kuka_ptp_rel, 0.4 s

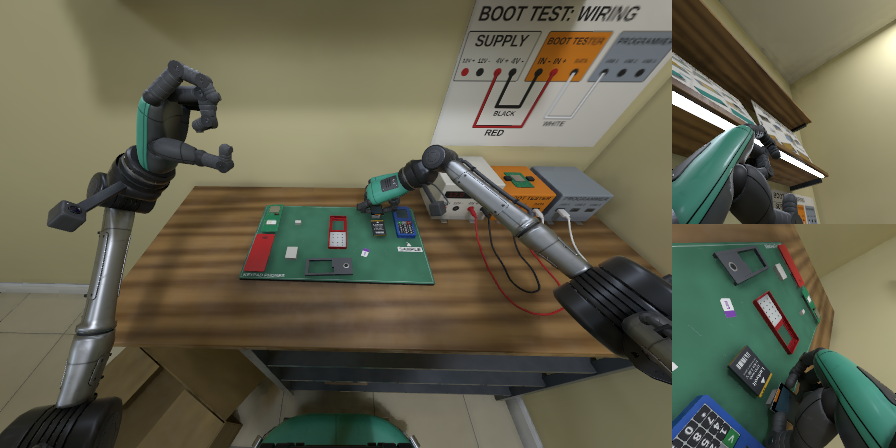R joints 65 32 -50 74 82 -67 -74, 626 -113 24, 34 0 -94, -5 100 -2, 19, tips 16 22 107, 17 69 107, 6 43 68, -10 41 61, -22 40 55. L joints 24 23 5 111 140 -60 -48, 445 133 341, -1 -100 -1, -24 1 -97, 29, tips 16 -16 107, 16 -77 108, 6 -44 74, -10 -40 66, -22 -39 60. Torso joints 205. Base. Head 0 36. Camera 162 0 454, 70 0 -72, 0 -100 0

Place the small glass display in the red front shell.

R: PTP_REL {A1 0.19, A2 3.69, A3 4.06, A4 5.75, A5 8.07, A6 -1.49, A7 4.25}
R: GRIP(16.2)
L: PTP_REL {A1 0.29, A2 -0.92, A3 -1.76, A4 1.03, A5 -1.41, A6 1.67, A7 -0.17}
L: GRIP(24.8)
L: SET_thumb({thumb_x 0.0, thumb_y -2.4, thumb_z 0.1})
L: SET_index({index_x 0.1, index_y 2.5, index_z -0.2})
L: SET_middle({middle_x 0.0, middle_y 0.0, middle_z 1.4})
L: SET_ring({ring_x 0.0, ring_y -0.1, ring_z 1.4})
L: SET_little({little_x 0.7, little_y 0.0, little_z -0.1})
